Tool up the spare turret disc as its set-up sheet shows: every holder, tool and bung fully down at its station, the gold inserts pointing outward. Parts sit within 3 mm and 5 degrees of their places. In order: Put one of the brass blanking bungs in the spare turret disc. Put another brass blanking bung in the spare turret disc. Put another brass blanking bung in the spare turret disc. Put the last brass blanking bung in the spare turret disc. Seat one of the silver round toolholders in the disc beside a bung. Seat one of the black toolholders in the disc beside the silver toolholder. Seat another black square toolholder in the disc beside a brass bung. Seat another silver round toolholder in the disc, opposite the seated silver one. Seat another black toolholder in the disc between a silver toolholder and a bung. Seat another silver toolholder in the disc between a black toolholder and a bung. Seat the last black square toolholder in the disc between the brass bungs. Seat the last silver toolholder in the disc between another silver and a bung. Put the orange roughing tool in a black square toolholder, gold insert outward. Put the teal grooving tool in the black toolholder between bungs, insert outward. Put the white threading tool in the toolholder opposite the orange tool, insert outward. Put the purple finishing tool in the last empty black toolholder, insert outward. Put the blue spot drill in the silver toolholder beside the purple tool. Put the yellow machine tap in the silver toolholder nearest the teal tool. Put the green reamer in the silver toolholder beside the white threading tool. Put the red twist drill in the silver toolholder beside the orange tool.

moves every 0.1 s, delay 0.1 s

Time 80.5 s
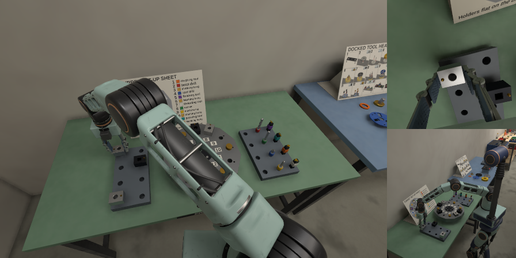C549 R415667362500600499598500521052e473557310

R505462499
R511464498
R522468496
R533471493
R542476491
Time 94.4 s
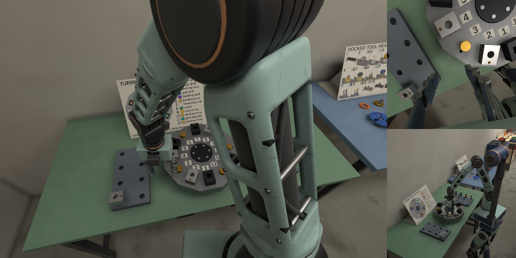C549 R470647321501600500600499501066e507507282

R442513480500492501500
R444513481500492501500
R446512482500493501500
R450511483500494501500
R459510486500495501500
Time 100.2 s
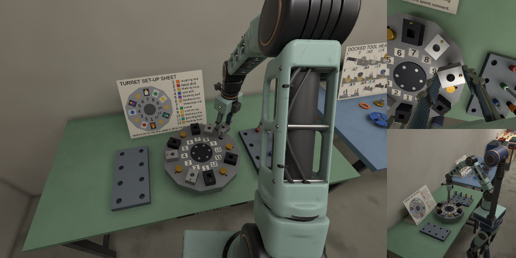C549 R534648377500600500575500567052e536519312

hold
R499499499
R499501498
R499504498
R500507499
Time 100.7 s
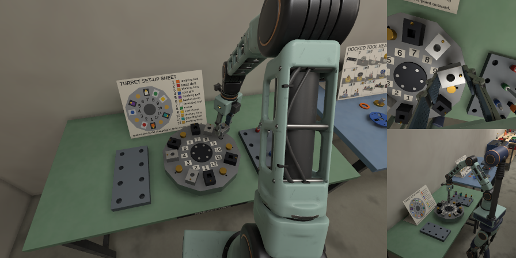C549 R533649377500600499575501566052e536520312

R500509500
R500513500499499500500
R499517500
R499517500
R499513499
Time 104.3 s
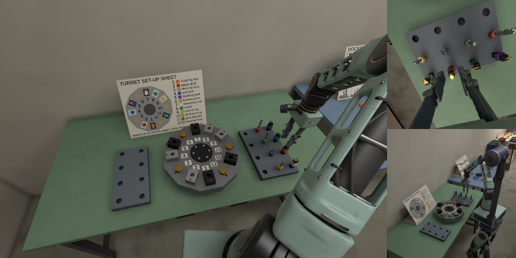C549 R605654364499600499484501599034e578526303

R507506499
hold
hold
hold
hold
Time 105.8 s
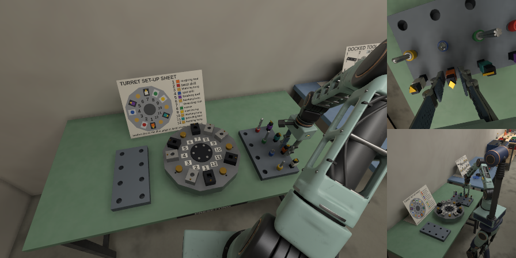C549 R608671364499600499480501598034e583537310

hold
hold
hold
hold
hold
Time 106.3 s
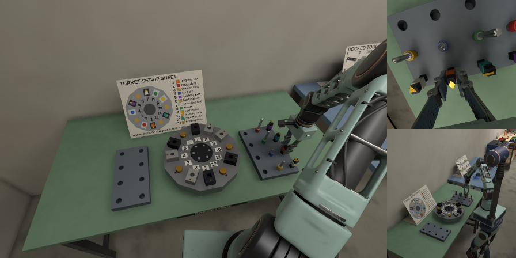C549 R608671364499600499480501598020e583537310

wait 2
R500494500
R500486500
R500473500
R499462499500501500500
R495455497500503500500
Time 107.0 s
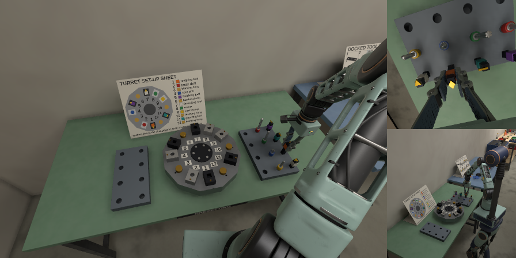C549 R608662364500600499480501598019e582533307

R488453495500506500500
R475457490500512500500
R464464485499517500500
R455472481499521500500
R449477478499525501500
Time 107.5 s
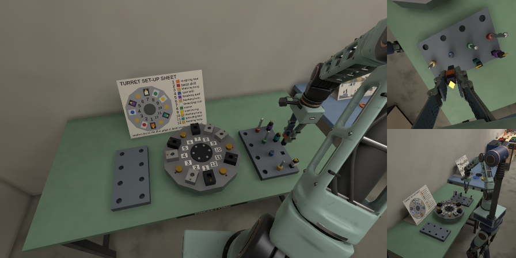C549 R596640359500600500501500600019e570517297

R446483476499526501500
R447488477499526500500
R447493477499526500500
R447496477500526501500
R446500477500526501500
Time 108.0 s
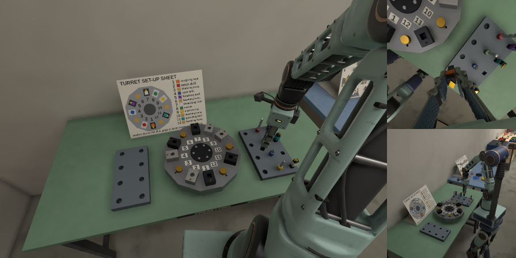C549 R567633346501600500549500587019e551504284

R446502477499526501500
R447505478499526501500
R447507478500526501500
R446508477500526501500
R448509477500525501500
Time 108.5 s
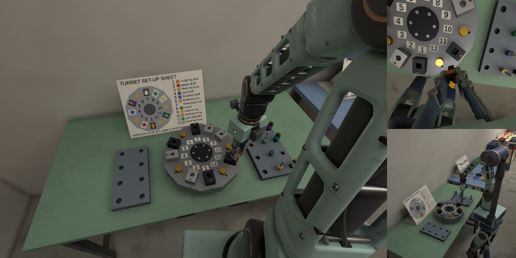C549 R537635333501600500584500554019e539500275

R454509480500523501500
R463509484499519501500
R474509490499513501500
R484509494500507501500
R493506497500503501500
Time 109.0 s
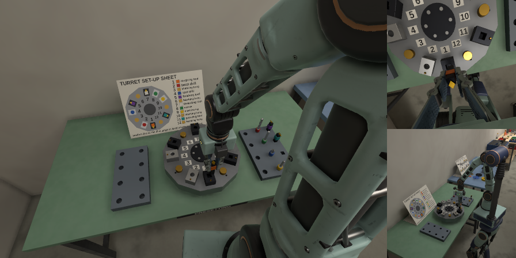C549 R517640324501600499597499522019e533500274

R498504500
hold
R501501500
hold
hold
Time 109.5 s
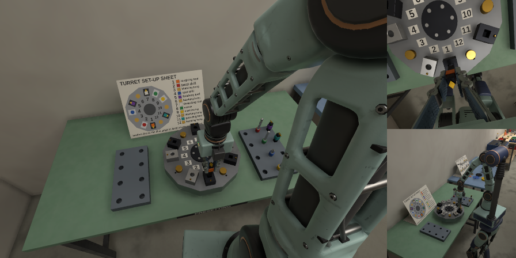C549 R516642324500600499598500521019e532500276

R500501500500501500500
R499503500
R500506500501500500500
R500508500
R500511499
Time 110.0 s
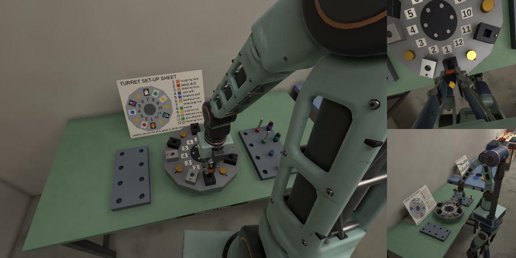C549 R516644324500600500598500520019e532501278

R500514500
R500513500
R500509500
R500504500
hold
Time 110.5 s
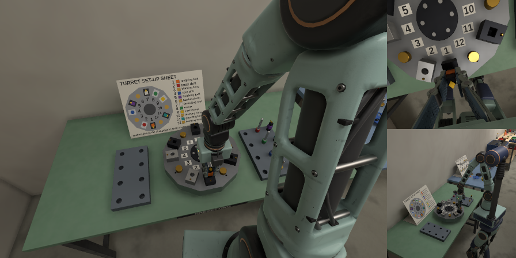C549 R516650324500600500598500520020e531503284

hold
R500501500500500500511
hold
R500500500
R500498500
hold
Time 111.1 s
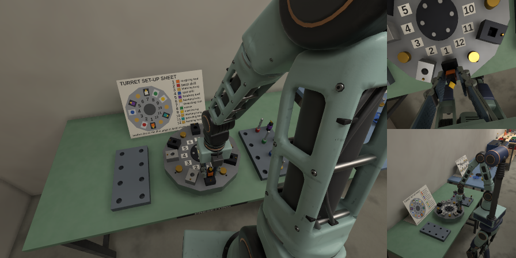C549 R516650324500600500598500520031e531503284

R500498500
R500493500
R500485500
R500471500
R501459500499500500503
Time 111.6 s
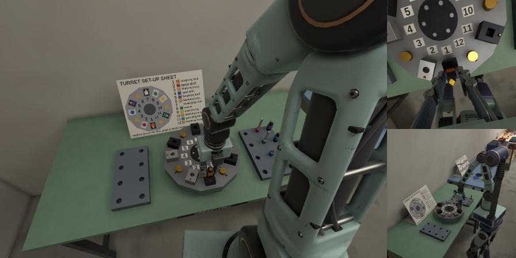C549 R516647324500600500598500520031e532502280

R505459503
R512466508
R524474516
R535480523
R544487529
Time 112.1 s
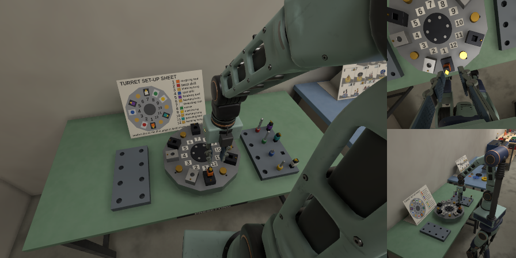C549 R522627328500600500598500520034e534498264

R549493532
R551498533
R550502533
R551506534
R551510534
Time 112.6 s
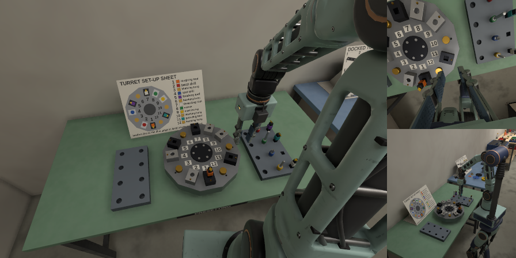C549 R548624345499600499598501520034e539500276

R551514533
R550517533
R550520533
R551523534
R550525534
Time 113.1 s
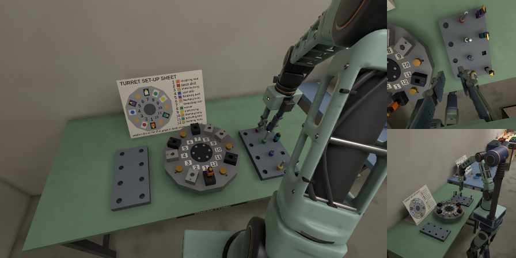C549 R576632363499600498598501520034e552511297

R550526533
R544528530
R535529524
R524529517
R514528510
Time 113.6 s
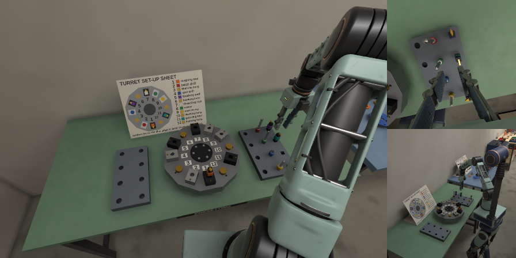C549 R600646380499600498598502520034e567530314

R505521505
R501513503
R499506501
hold
hold
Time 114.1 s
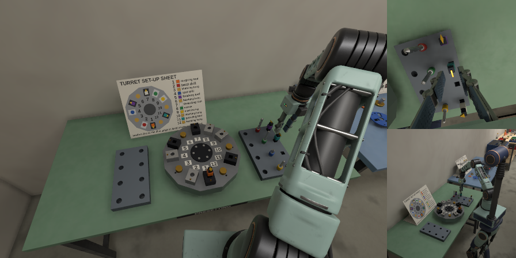C549 R604656382499600499598501520034e570537319

hold
R500508500
R500517500500499500500
R500526500
R500530500
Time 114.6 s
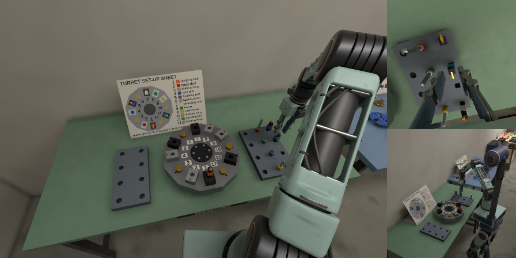C549 R604660382499600499598501521034e571539320

R500525500
R500515500
R500507499
hold
hold
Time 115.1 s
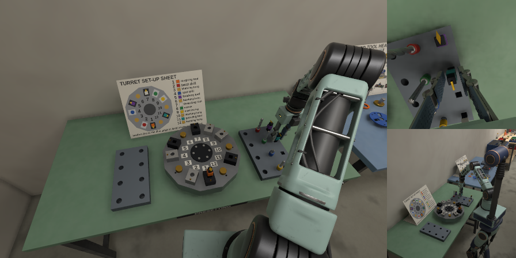C549 R604671382499600499598501521034e572545323

R500500500500500500475
hold
hold
hold
hold
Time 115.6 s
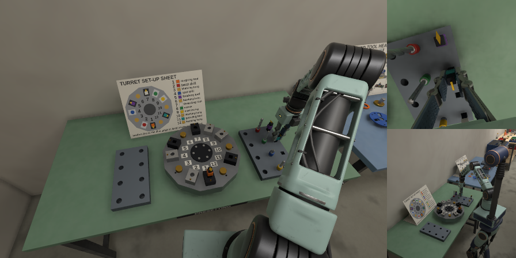C549 R604671382499600499598501521020e572545323

hold
R500495500
R500487500
R500474500
R499461500
R495453497500498500500
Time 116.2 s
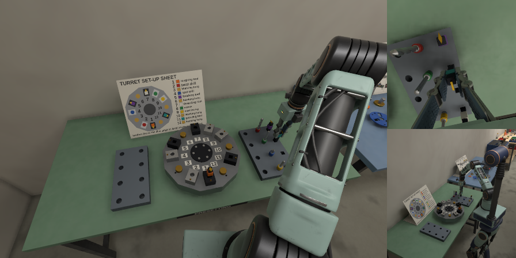C549 R604663382500600500598500521019e571541321

R490449494499495500500
R480451489499491500500
R471455484499487500500
R463464479500483500500
R459472477500481501500
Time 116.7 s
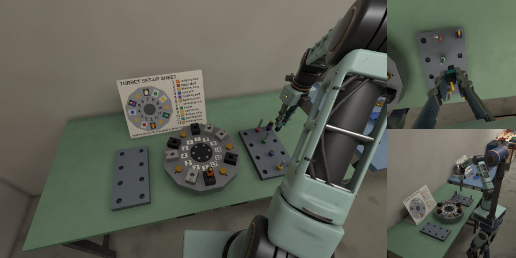C549 R594637377501600500593500537019e564524310

R458481476499481501500
R458488476498480501500
R457495476499480500500
R457501477500481500500
R458505476499480501500
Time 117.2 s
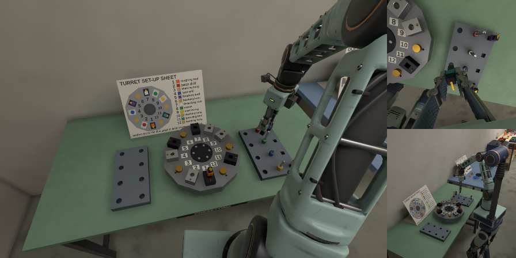C549 R571630363501600500573500568019e553510295

R457508476499480501500
R457510476499481501500
R458512476500481500500
R464513479500483500500
R470514483499486501500
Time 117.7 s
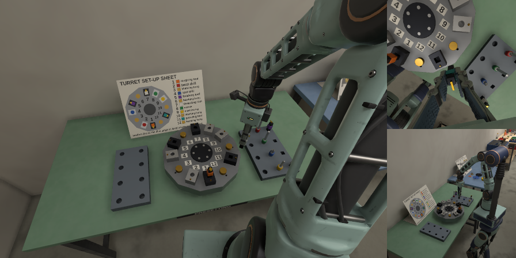C549 R548635350501600500544500590019e546505287

R480512489499490501500
R487511493500494500500
R494509497
R498506499
hold
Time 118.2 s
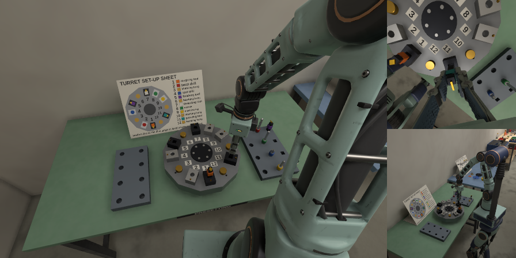C549 R540642345500600500531500595019e544505288

hold
R500500500
hold
hold
hold
R501501500
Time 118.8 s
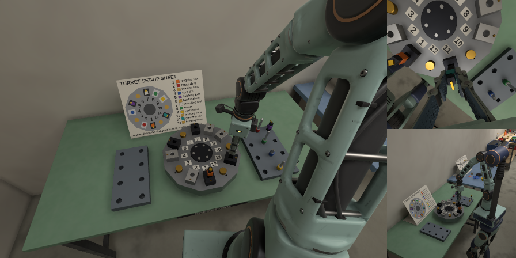C549 R540642345500600499532500595019e544505289

R501503500500499500500
R501505500
R500508500
R500512500
R500514499
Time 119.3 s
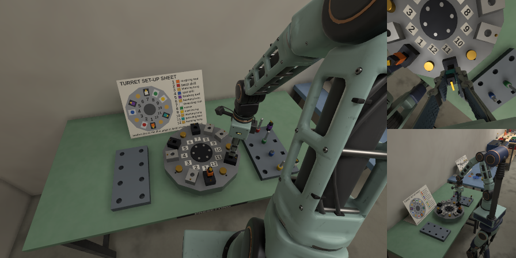C549 R540645345500600499531501595020e544506291

R500512500
R500508500500500500500
R500504500
hold
hold
R500501500500500500511
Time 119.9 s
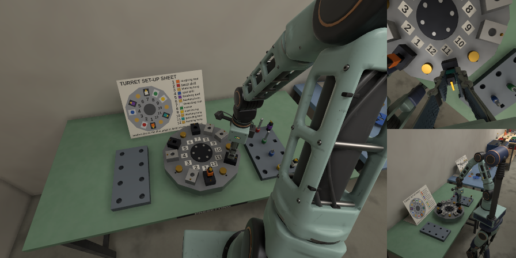C549 R540650345500600499531501595019e545508295

R500500500
R500499500
hold
R500499500
R500497500
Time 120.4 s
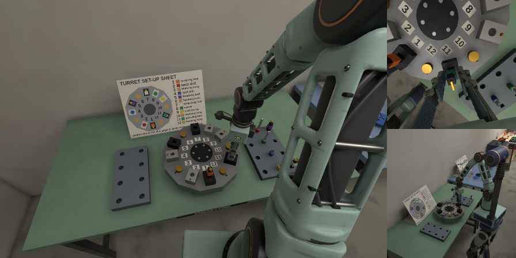C549 R540650345500600499531501595031e545508295

R500492500
R500485500
R500472500
R501461500500500500503
R506465500499499500500
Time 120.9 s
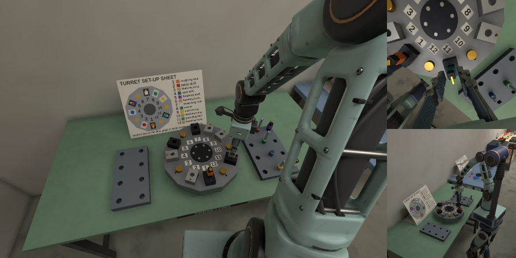C549 R540642345500600500531500595031e544505288

R513475500499497500500
R526486501500495501500
R538494500500493501500
R547502499499491500500
R553508500499489499500
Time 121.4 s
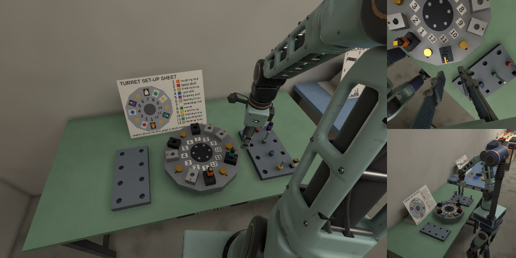C549 R551630346499600500524500597034e545502280

R554514501500488499500
R556518501501488500500
R555522500500489500500
R555524500500489499500
R555525500501489499500
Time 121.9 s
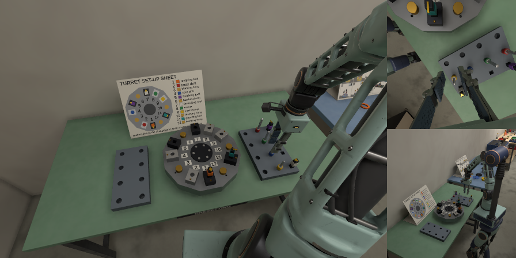C549 R580638346499600499502501600034e560507287

R555525500501489499500
R548524500501490499500
R539523500500492499500
R526519501500495499500
R516516501501497499500
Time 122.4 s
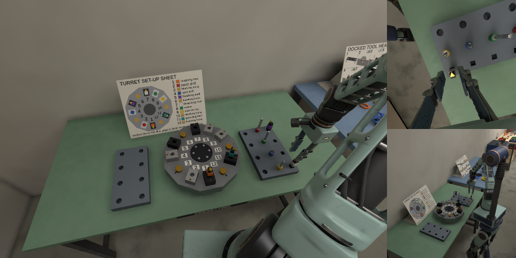C549 R607652346499600499483501599034e578519293

R507509501501498499500
hold
hold
hold
R500508499
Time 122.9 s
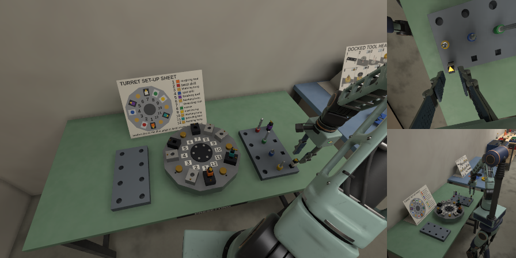C549 R612656346499600499480500598034e582522294

R500517499500501499500
R500526500
R500530501
R500524500
R499515499
